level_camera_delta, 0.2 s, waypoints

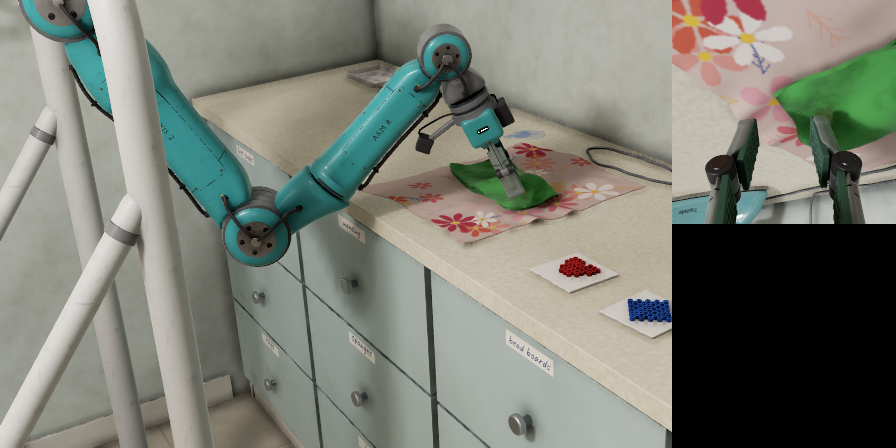R 228 548 1362, 42 91 -2, 6 0 100, 39. Camera 600, -3 40 92, 100 9 0

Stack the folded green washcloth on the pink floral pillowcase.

R502503503500515504497
